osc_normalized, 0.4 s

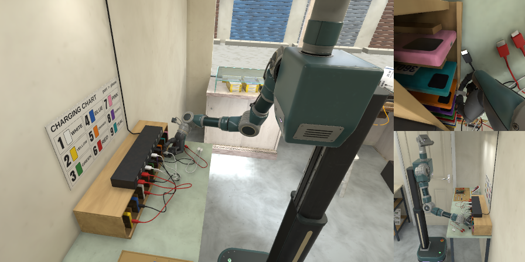R 532 -241 52, 58 82 -5, -14 3 -99, 0, tips 15 39 106, 19 61 109, 6 45 62, -11 43 56, -22 42 51. Base. Camera 286 590 731, 8 -84 -54, -99 -12 3

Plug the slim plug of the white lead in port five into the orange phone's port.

[0.015, -0.002, 0.008, 0.116, 0.067, 0.002, 1.00, 0.000, 0.000, 0.000, 0.000, 0.000, 0.000, 0.000, 0.000, 0.000, 0.000, 0.000, 0.000, 0.000, 0.000, 0.000, 0.000, 0.000, 0.000]
